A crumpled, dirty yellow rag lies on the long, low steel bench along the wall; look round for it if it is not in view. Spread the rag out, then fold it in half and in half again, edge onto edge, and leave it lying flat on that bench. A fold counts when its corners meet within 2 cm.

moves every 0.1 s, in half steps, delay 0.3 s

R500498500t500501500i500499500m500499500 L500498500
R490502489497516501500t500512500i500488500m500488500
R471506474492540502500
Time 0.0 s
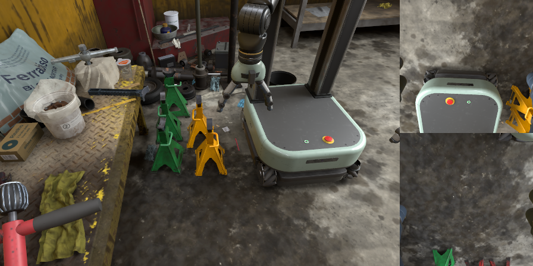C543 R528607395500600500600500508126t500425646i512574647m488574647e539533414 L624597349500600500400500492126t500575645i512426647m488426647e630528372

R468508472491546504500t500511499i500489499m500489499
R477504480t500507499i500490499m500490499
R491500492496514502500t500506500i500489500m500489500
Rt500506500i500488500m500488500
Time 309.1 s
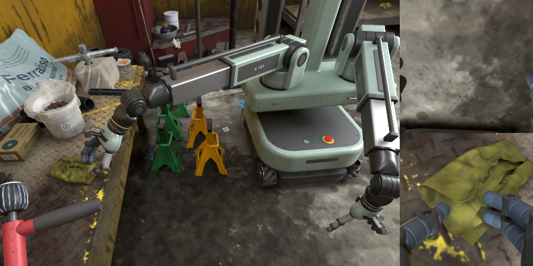C543 R410638367435570470446485583035t500474646i512525646m488526646e470597400 L624707349500600500400500492126t500575645i512426647m488426647e630638372

R503498474499542502500t500498500
R501498482499530502500
hold
hold
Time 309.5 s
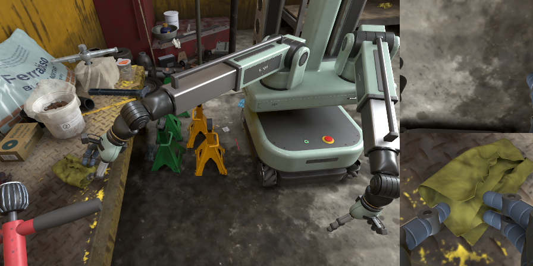C543 R410638364430570488468485594034t500474646i512525646m488526646e472597387 L624707349500600500400500492126t500575645i512426647m488426647e630638372

hold
hold
R501488498
R500476500
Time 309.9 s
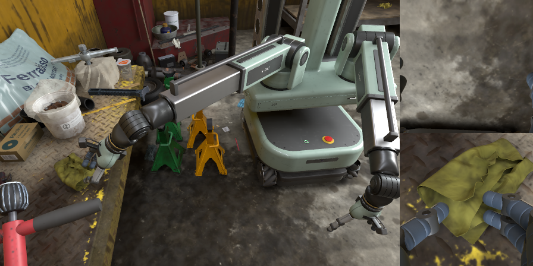C543 R410638362428570496481485597036t500473645i512525646m488526646e472597381 L624707349500600500400500492126t500575645i512426647m488426647e630638372

R500458500
R501446503500496500500t500501500
R503452511500476500500
R501468522501454503500
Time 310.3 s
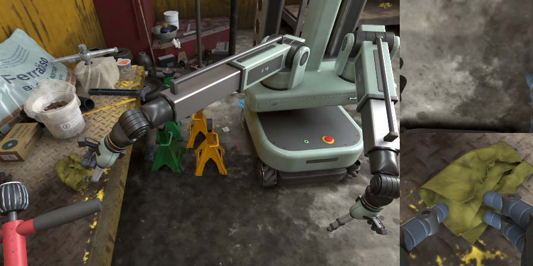C543 R410636362428570496481485597036t500472645i512525646m488526646e473596380 L624707349500600500400500492126t500575645i512426647m488426647e630638372

R502480529500436504500
R501484533500428504500
R501484533500426504500
R501484533500426504500
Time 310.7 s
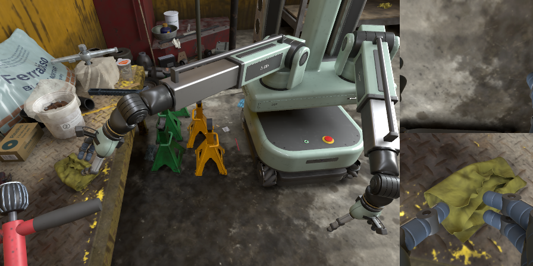C543 R410630363430569485466484593035t500473645i512525646m488526646e473590386 L624707349500600500400500492126t500575645i512426647m488426647e630638372

R500484532500424504500
R498484531499428506500
R500486521498448503500
R500490512498470503500
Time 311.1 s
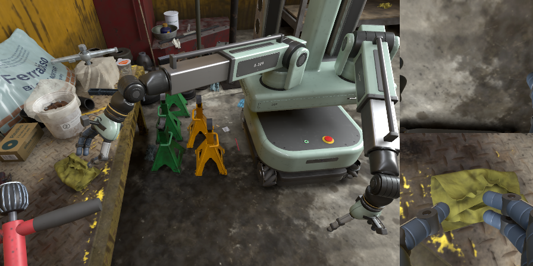C543 R411628368440568458431483570035t500473645i512525646m488526646e469589405 L624707349500600500400500492126t500575645i512426647m488426647e630638372

hold
hold
hold
R501498498
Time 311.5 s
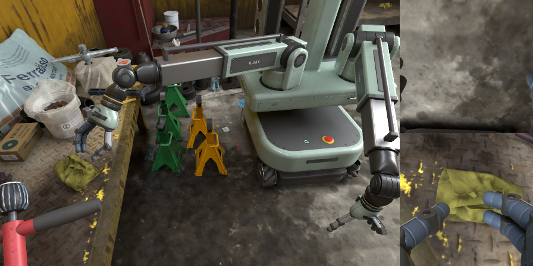C543 R411626371453567442415482549035t500473645i512525646m488526646e462588417 L624707349500600500400500492126t500575645i512426647m488426647e630638372

hold
hold
R501500498
hold
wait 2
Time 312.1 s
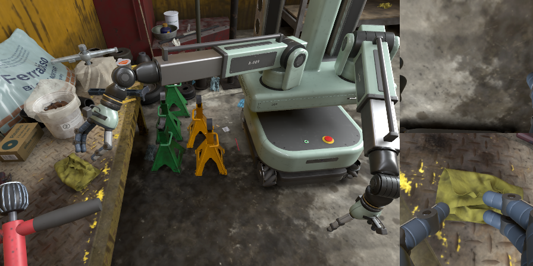C543 R411626371453567442414482548035t500473645i512525646m488526646e462588417 L624707349500600500400500492126t500575645i512426647m488426647e630638372

Rt500509500i500491500m500510500
Rt500514500m500516501
Rt500515499m500516500
Rt500515498m500513500
hold
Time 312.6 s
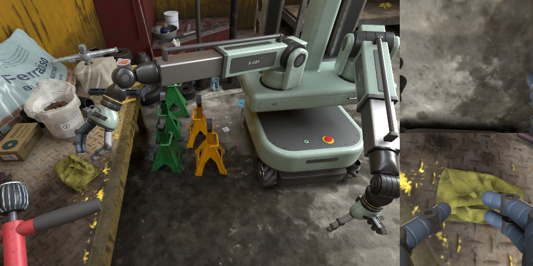C543 R411627371453567442414482548031t500477646i512522646m488530647e462589417 L624707349500600500400500492126t500575645i512426647m488426647e630638372

hold
Rt500502500
hold
hold
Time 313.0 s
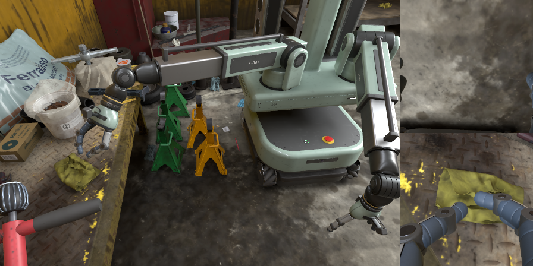C543 R411627371453567442414482548020t500494644i512516646m488545647e462589417 L624707349500600500400500492126t500575645i512426647m488426647e630638372

hold
hold
R501496503
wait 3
R496508495507492504500
R492518490511484509500
R489526487515476514500
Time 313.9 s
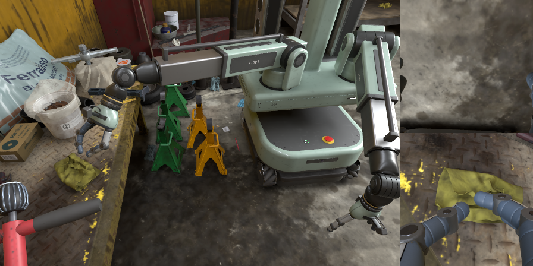C543 R411627371453567442414482548019t500495644i512516646m488545647e462589418 L624707349500600500400500492126t500575645i512426647m488426647e630638372

R487528486516474516500
R486530487518474517500
R486528487517476515500
R489524487
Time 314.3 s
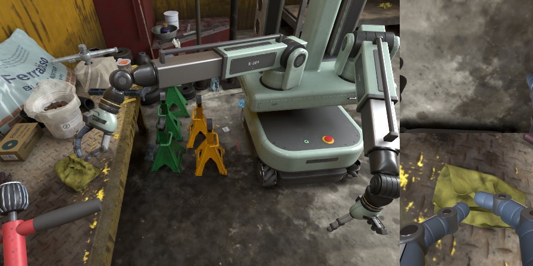C543 R409630370455568442411475539019t500495644i512516646m488545647e460590416 L624707349500600500400500492126t500575645i512426647m488426647e630638372

R491518488503494502500
R492516486499502497500
R492514486498504496500
R493510489494508494500
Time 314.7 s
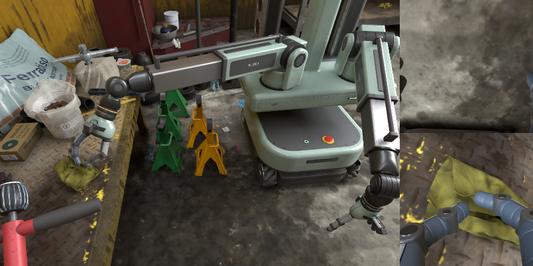C543 R407635367457569442410466525019t500495644i512516646m488545647e456593414 L624707349500600500400500492126t500575645i512426647m488426647e630638372

R493506489493510491500
R494502490492512490500
R494500490493512489500
R497500494491516488500
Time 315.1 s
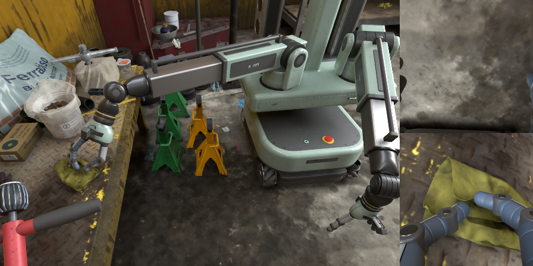C543 R406638365458569442409469528019t500495644i512516646m488545647e454596412 L624707349500600500400500492126t500575645i512426647m488426647e630638372

R498500496490518485500
R501500498488520484500
R500498500488518484500
R502498501491514488500
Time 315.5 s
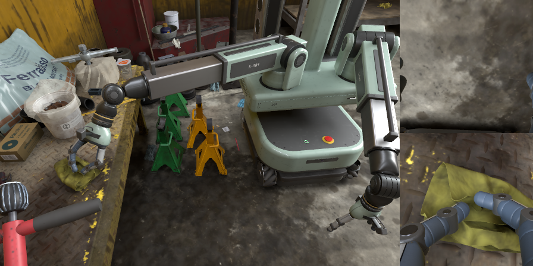C543 R405638364458570442410476537019t500495644i512516646m488545647e453596411 L624707349500600500400500492126t500575645i512426647m488426647e630638372

hold
hold
hold
hold
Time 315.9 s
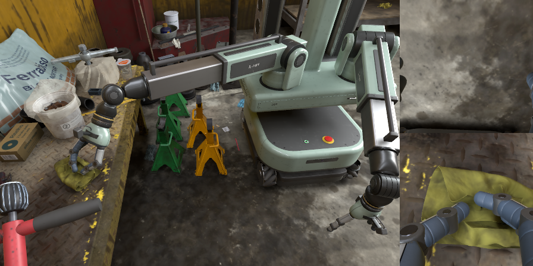C543 R405638364458570442413486547019t500495644i512516646m488545647e453597411 L624707349500600500400500492126t500575645i512426647m488426647e630638372

R501496498506490510500
R501496498512480516500
R504496498510470515500
R508498498506468510500
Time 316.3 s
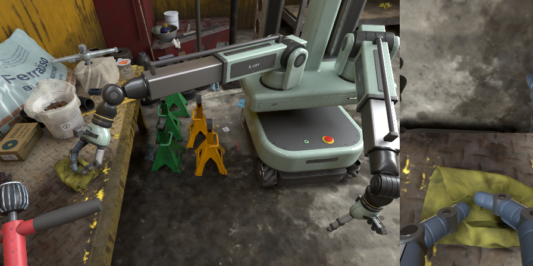C543 R405638364458570442413487547019t500495644i512516646m488546647e453597411 L624707349500600500400500492126t500575645i512426647m488426647e630638372

R507498500497484498500
R506500501491504488500
R502498501492512486500
hold
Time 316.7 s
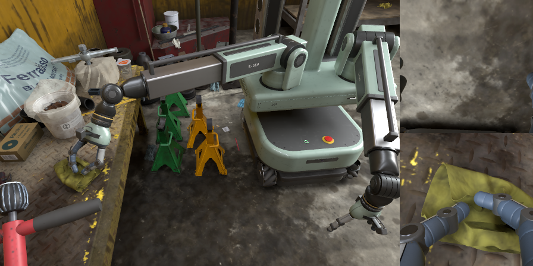C543 R405638363462569439408478532019t500495644i512516646m488546647e452597411 L624707349500600500400500492126t500575645i512426647m488426647e630638372

hold
hold
hold
R502496501504494505500
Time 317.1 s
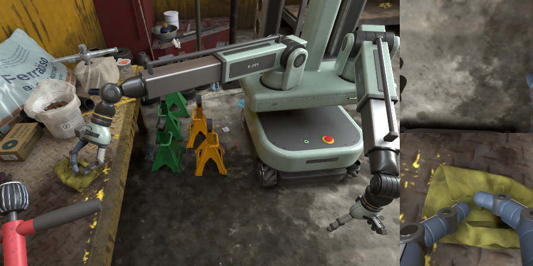C543 R406639364464569438408485537019t500495644i512516646m488546647e451597412 L624707349500600500400500492126t500575645i512426647m488426647e630638372

R501496498506488510500
R501494498508484514500
R501494498508484514500
R501492503509484517500
R503492506510484518500
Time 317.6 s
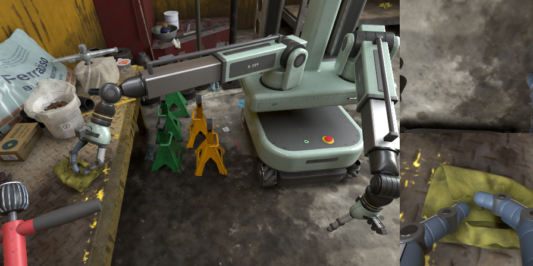C543 R406638364464570438408483535019t500495644i512516646m488546647e450597412 L624707349500600500400500492126t500575645i512426647m488426647e630638372

R504492509510486518500
R504492509512486519500
R501492505514482520500
R501494503516478521500
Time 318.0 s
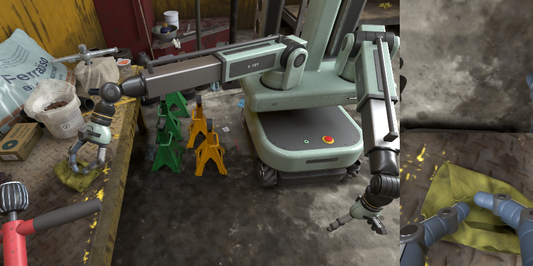C543 R406638364463569438407473525019t500495644i512516646m488546647e451596413 L624707349500600500400500492126t500575645i512426647m488426647e630638372

R500494500517476522500
R501496498519474523500
R501496498518474524500
R503496499518474524500
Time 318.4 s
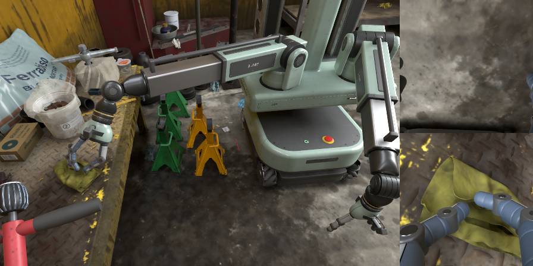C543 R406637365462570440409461513019t500495644i512516646m488546647e452595413 L624707349500600500400500492126t500575645i512426647m488426647e630638372

R503496499519476523500
R501496498518478520500
R499498497517488507500
R497498494516500493500
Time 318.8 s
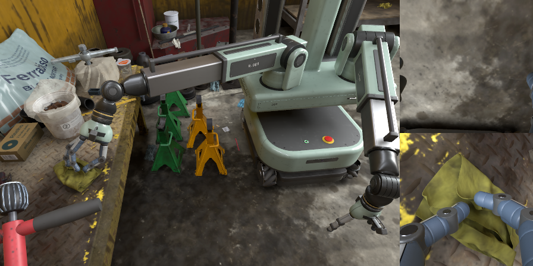C543 R406637365461571441414449495019t500495644i512516646m488546647e452595412 L624707349500600500400500492126t500575645i512426647m488426647e630638372

R495500493515508483500
R495500493512512479500
R499500495509510484500
R499498497
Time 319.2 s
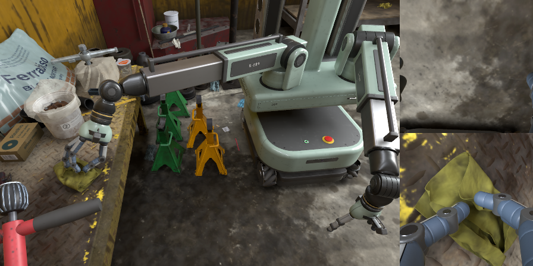C543 R406637365462574445419445482019t500495644i512516646m488546647e452593409 L624707349500600500400500492126t500575645i512426647m488426647e630638372

hold
hold
hold
R502496497499510495500
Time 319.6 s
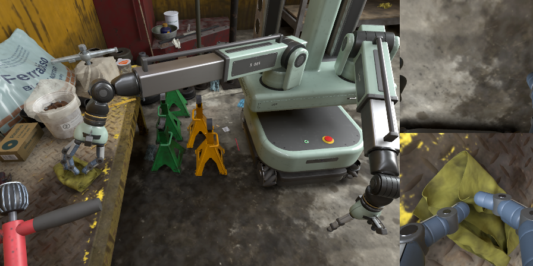C543 R405638364466581452413454484019t500495644i512516646m488546647e448590405 L624707349500600500400500492126t500575645i512426647m488426647e630638372

R504496493498520487500
R505498491498526483500
R504500493497524485500
R502502497499516490500
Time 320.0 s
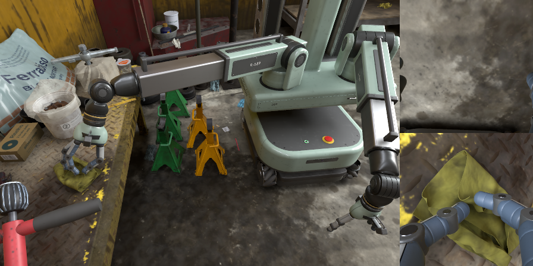C543 R406638363466581453412455486019t500495644i512516646m488546647e448590404 L624707349500600500400500492126t500575645i512426647m488426647e630638372

hold
hold
hold
hold
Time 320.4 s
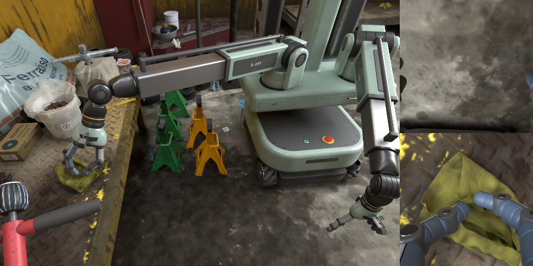C543 R406638362467584456407463498019t500495644i512516646m488546647e448589402 L624707349500600500400500492126t500575645i512426647m488426647e630638372

R502492501
R502486501498502499500
R506486501493510496500
R511490502486520492500
R512494503481526489500
R514496504478530487500
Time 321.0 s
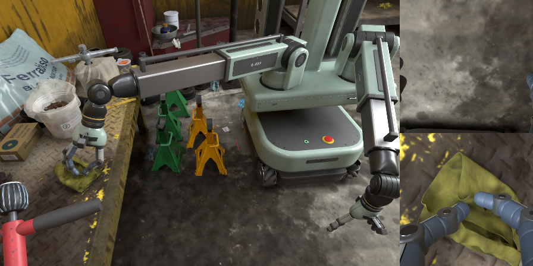C543 R406638363467584456407463499019t500495644i512516646m488546647e448589401 L624707349500600500400500492126t500575645i512426647m488426647e630638372

R514496504476530486500
R515496502476530486500
R515496502478530487500
R514496504479528488500
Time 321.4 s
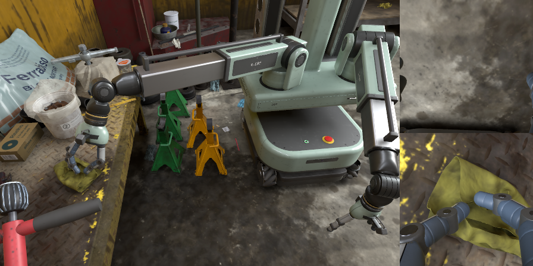C543 R408637363466581453406469514019t500495644i512516646m488546647e450589404 L624707349500600500400500492126t500575645i512426647m488426647e630638372

R511504502484520491500
R506510501
R503514499
R502512501
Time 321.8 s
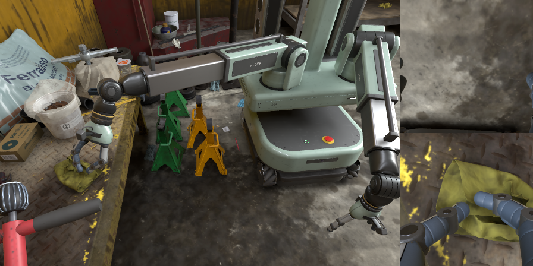C543 R410636363464578448408480534019t500495644i512516646m488546647e454591407 L624707349500600500400500492126t500575645i512426647m488426647e630638372

hold
R500502500
hold
hold
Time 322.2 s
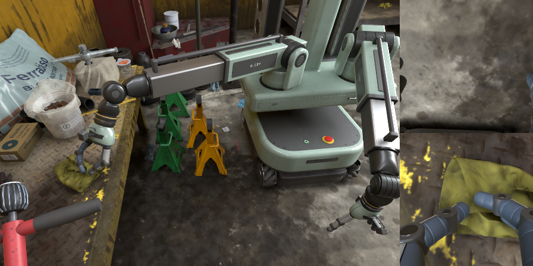C543 R411638363463576447409483539019t500495644i512516646m488546647e455593407 L624707349500600500400500492126t500575645i512426647m488426647e630638372

hold
R501498505501512498500
R501498510504526498500
R502496513504534498500
R504496514504538498500
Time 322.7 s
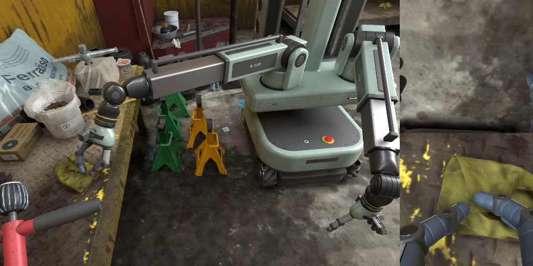C543 R411639363463576447410483539019t500495644i512516646m488546647e455594407 L624707349500600500400500492126t500575645i512426647m488426647e630638372

R504496514504538498500
R503498515505540496500
R504498514505540496500
R505496515505540496500
